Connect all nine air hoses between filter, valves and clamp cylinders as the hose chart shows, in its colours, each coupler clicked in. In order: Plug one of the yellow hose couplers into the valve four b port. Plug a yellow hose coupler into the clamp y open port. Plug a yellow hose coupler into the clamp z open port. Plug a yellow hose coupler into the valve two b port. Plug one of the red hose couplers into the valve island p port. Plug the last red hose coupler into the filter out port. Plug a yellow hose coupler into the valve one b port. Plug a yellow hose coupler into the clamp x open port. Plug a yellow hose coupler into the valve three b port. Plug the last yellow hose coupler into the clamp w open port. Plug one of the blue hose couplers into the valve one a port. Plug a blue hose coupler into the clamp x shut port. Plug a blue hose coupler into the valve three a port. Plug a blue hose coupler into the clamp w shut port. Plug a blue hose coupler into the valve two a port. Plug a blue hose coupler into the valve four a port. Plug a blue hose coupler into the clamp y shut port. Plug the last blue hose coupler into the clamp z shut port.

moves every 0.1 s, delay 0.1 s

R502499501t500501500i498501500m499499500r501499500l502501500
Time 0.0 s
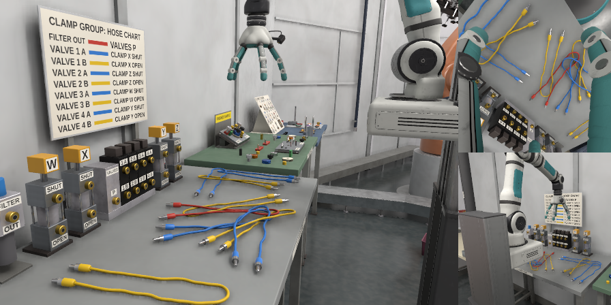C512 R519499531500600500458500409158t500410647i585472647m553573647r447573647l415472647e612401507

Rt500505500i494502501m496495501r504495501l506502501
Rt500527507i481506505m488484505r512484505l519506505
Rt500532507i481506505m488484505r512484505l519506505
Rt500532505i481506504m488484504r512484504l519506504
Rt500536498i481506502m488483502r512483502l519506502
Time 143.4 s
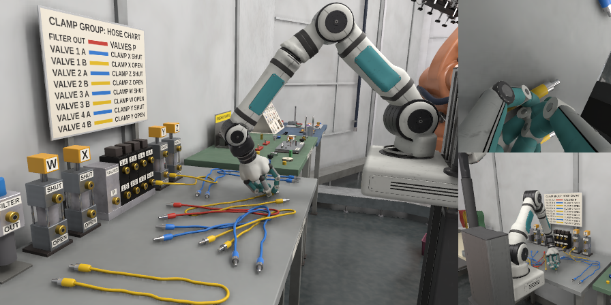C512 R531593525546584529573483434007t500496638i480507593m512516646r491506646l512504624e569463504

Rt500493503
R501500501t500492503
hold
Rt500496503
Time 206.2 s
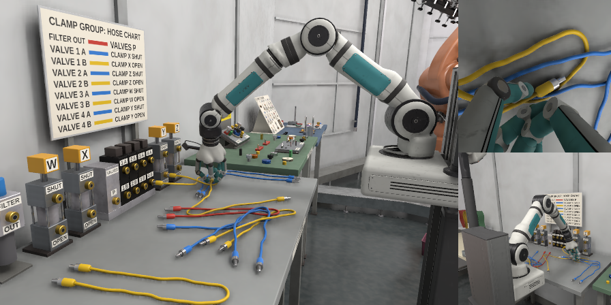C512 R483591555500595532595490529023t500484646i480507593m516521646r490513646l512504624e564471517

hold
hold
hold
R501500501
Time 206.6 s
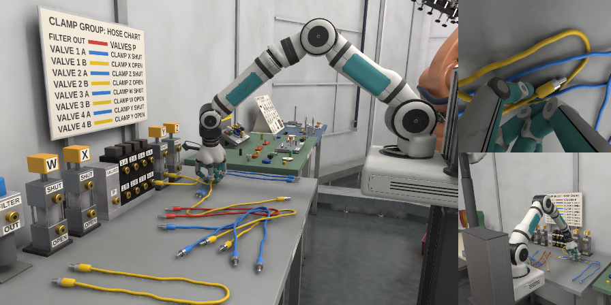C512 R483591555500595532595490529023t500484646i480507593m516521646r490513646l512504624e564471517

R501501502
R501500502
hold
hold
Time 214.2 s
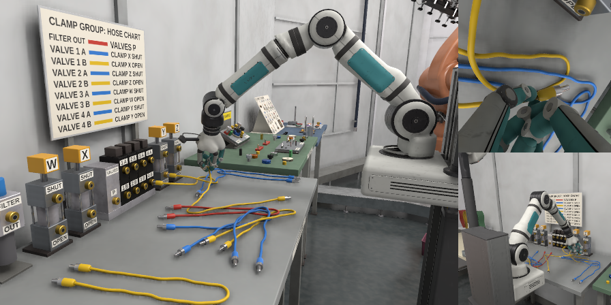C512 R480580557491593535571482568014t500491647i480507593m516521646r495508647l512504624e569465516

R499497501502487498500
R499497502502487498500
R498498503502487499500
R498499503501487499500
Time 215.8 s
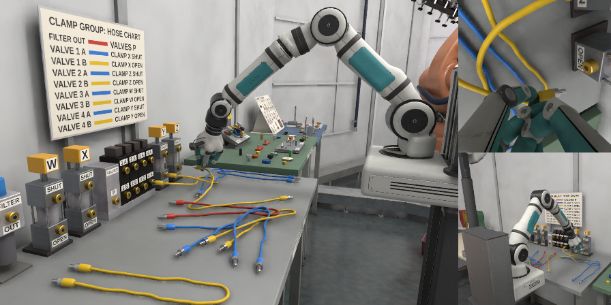C512 R475581561473591531498467594014t500491647i480507593m516521646r494508647l512504624e572464519

R495501503501494499500
R494502504501497500500
R494502504
R495502503500499500500
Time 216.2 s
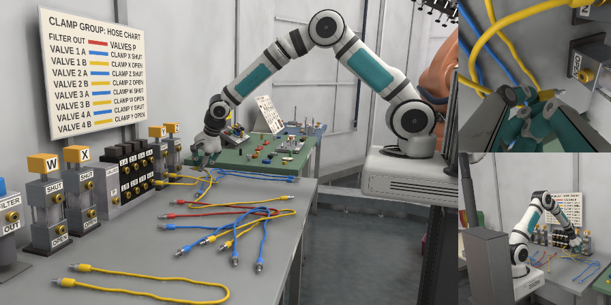C512 R472582562471591531490465593015t500491647i480507593m516521646r494508648l512504624e570466520

R496501502r503495497
Rr505492494
Rr507489492
R501499500r505493495
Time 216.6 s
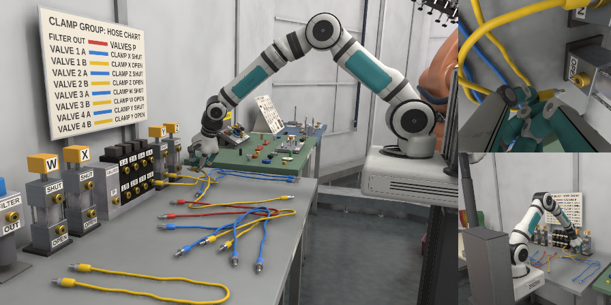C512 R470583563471591531490465593014t500491647i480507593m516521646r494508647l512504624e569467520

Rr502496498
Rr501498499
hold
hold
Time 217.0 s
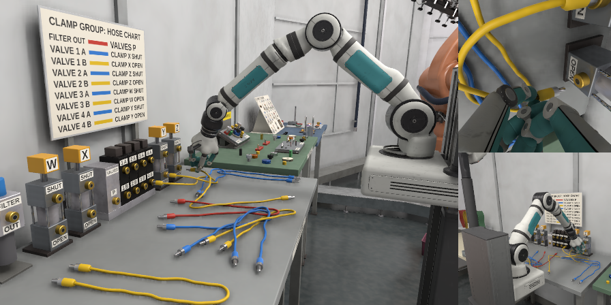C512 R470583563471591531490465593014t500491647i480507593m516521646r494507647l512504624e568467520

hold
hold
hold
hold
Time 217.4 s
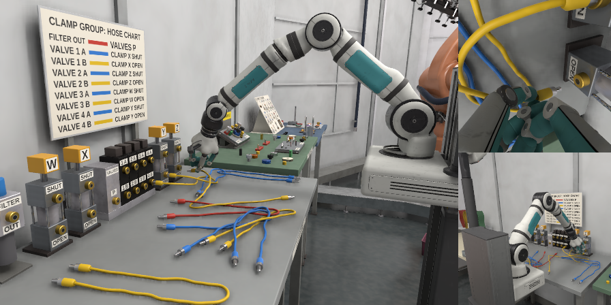C512 R470583563471591531490465593014t500491647i480507593m516521646r494508647l512504624e568467520

hold
hold
hold
hold
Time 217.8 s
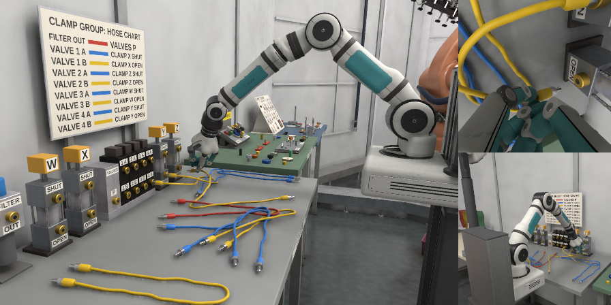C512 R470583563471591531490465593014t500491647i480507593m516521646r494508647l512504624e568467520

hold
hold
hold
hold
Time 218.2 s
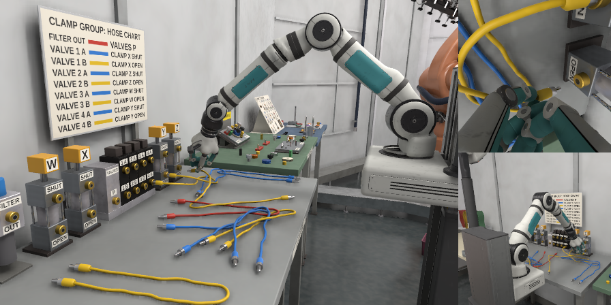C512 R470583563471591531490465593014t500491647i480507593m516521646r494508647l512504624e568467520

hold
hold
hold
hold
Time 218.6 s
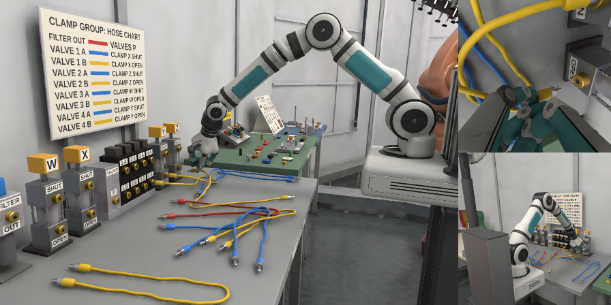C512 R470583563471591531490465593014t500491647i480507593m516521646r494508647l512504624e568467520

hold
hold
hold
R502499501501498501500
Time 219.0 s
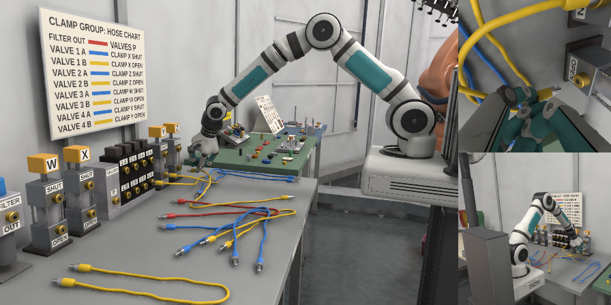C512 R470583563471591531490465593014t500491647i480507593m516521646r494508647l512504624e568467520

R502499500501496501500
R502498500502494502500
R501497501503493503500
R502497501503493503500
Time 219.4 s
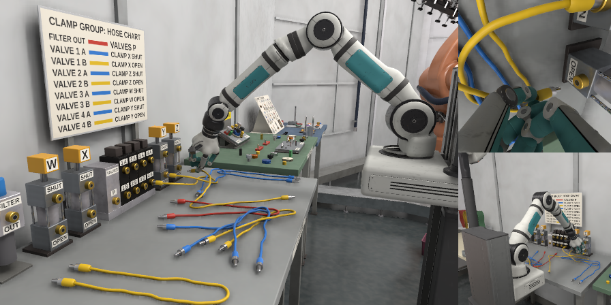C512 R470582563467589531484462591014t500491647i480507593m516521646r494508647l512504624e570465520

R502498501503493503500
R502499500503493502500
R501498500503493502500
R502498501503493503500
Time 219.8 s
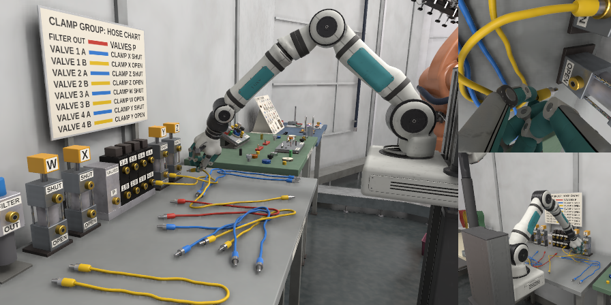C512 R470582563461587531476458587014t500491647i480507593m516521646r494508647l512504624e572464520

R502498501502492503500
R502498500502492503500
R501498500503494502500
R500499500502496501500
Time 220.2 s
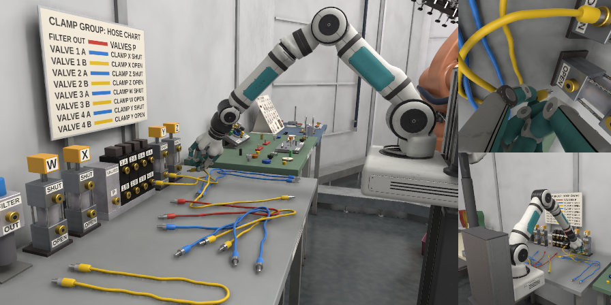C512 R470581563454584530468453582014t500491647i480507593m516521646r494508647l512504624e573463520

R498499501
R499499501500499501500
hold
hold
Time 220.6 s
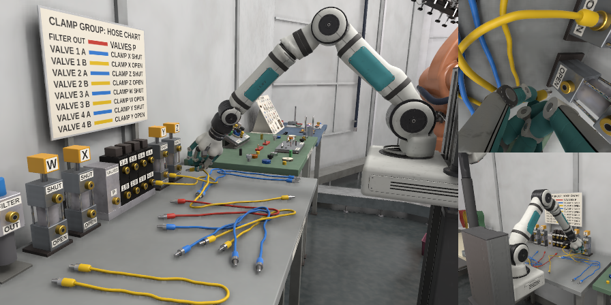C512 R469582563452583530466452581014t500491647i480507593m516521646r494508647l512504624e573463520

R502498501
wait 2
R501499500
hold
R500498499
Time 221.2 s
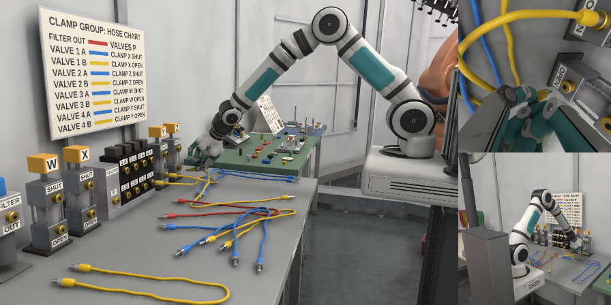C512 R469581563452583530466452581014t500491647i480507593m516521646r494508647l512504624e573463521

R499497498
R498496497
R497496497
R497495497
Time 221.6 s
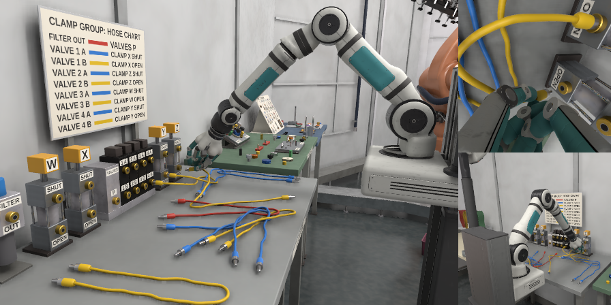C512 R468580562452583530466452581014t500491647i480507593m516521646r494508647l512504624e573463520

R497496497
R497496497
R498496498
R498497499
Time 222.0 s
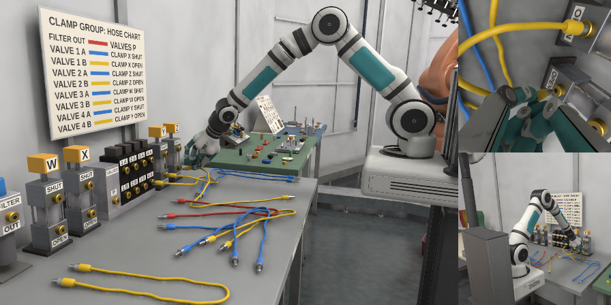C512 R466579561452583530466452581014t500491647i480507593m516521646r494508647l512504624e572463519

R498498500
hold
hold
hold
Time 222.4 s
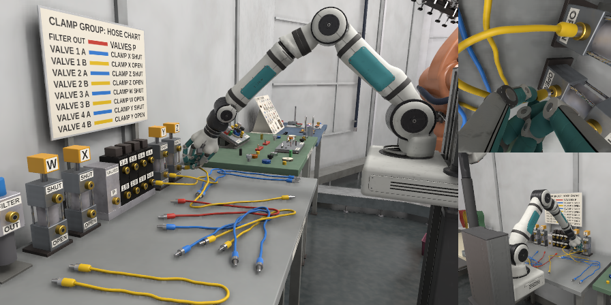C512 R465579560452583530466452581014t500491647i480507593m516521646r494508647l512504624e572463519

hold
hold
hold
hold
hold
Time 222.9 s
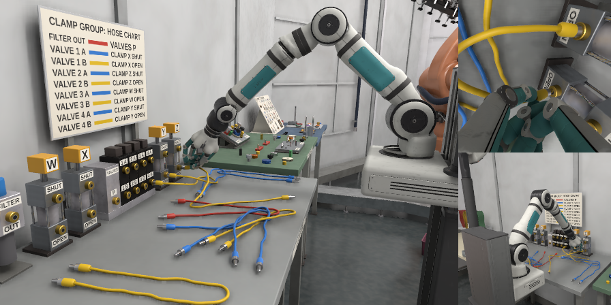C512 R465579560452583530466452581014t500491647i480507593m516521646r494508647l512504624e572463519

hold
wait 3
R502499502
R502499503
R501499503
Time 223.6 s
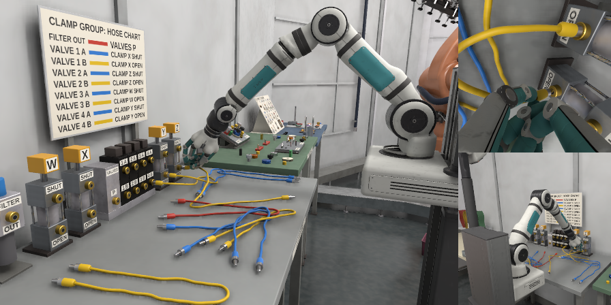C512 R466579561452583530466452581014t500491647i480507593m516521646r494508647l512504624e572463519

hold
R500499502
R499499503
R498499503
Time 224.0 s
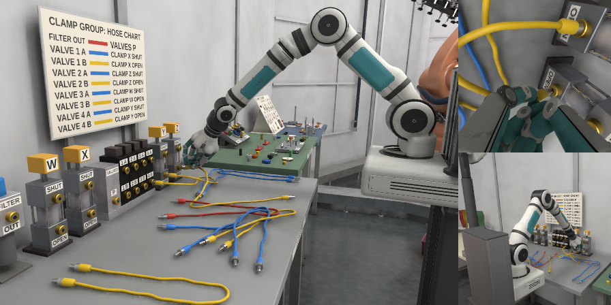C512 R465579561452583530466452581014t500491647i480507593m516521646r494507647l512504624e572464520

Rr505496497
Rr502498499
Rr501499499
hold
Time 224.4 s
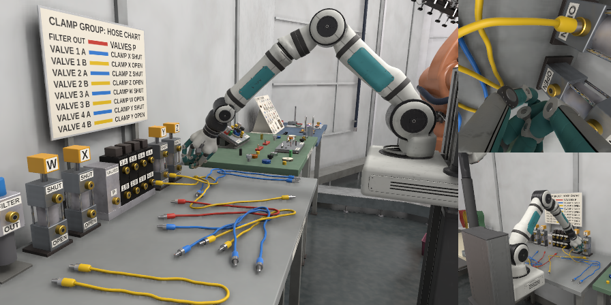C512 R464579562452583530466452581011t500493646i480507593m516521646r496506646l512504624e571464520

hold
hold
hold
hold
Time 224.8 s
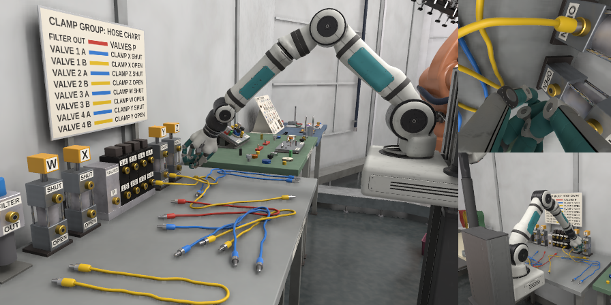C512 R464579562452583530466452581011t500493646i480507593m516521646r496506646l512504624e571464520

hold
hold
Rt500485503r495507501
hold
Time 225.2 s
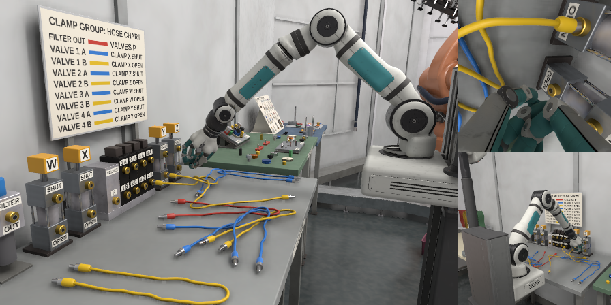C512 R464579562452583530466452581011t500493646i480507593m516521646r496506646l512504624e571464520

Rt500485502
Rt500489500
Rt500494499
Rt500500497
